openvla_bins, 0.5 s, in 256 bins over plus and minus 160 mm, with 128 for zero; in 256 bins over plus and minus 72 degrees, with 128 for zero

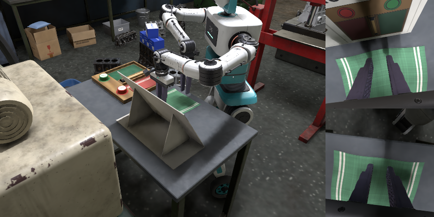R 125 -102 1412, 0 80 60, 64 46 -61, 28. L -6 -38 1326, 0 80 61, -64 -47 61, 28. Base. Camera 816, 0 -80 -60

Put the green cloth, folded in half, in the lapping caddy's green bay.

127 138 138 128 128 128 56 128 138 137 128 128 128 57 128 128 128
